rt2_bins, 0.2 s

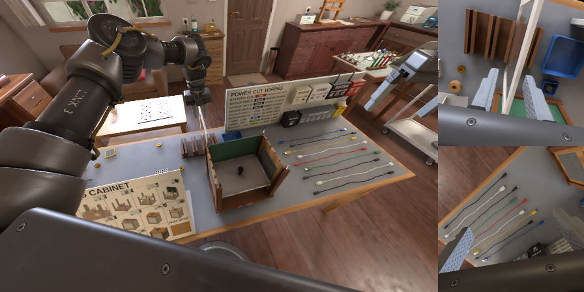R 520 -361 1233, 0 0 -100, 0 100 0, 110. L 666 224 1009, 0 0 -100, 44 -90 0, 34. Base. Head 12 50. Camera 125 16 1454, 63 13 -77, 21 -98 0

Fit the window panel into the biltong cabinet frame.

0 128 128 128 128 128 128 0 129 127 113 128 128 128 175 128 128 128 128 128
